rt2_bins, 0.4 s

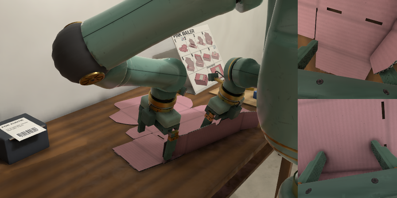R 333 -37 17, 36 0 -93, -1 -100 0, 89. L 374 170 35, 24 -4 -97, -96 9 -25, 110. Base. Camera -165 675 463, 69 -62 -38, -67 -74 0

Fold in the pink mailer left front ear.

0 128 128 128 128 128 128 47 135 126 129 122 130 128 0 128 128 128
